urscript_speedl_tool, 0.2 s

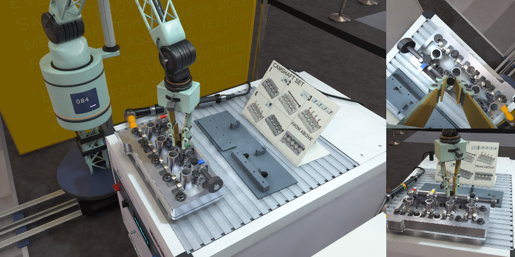R -47 798 917, 0 100 0, -90 0 43, 24. Camera 995, 0 63 78, 100 0 0

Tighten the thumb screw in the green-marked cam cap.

speedl(in_tool([0.000, 0.001, 0.005, 0.00, 0.00, 1.52]), a=5)
rq_move(255)
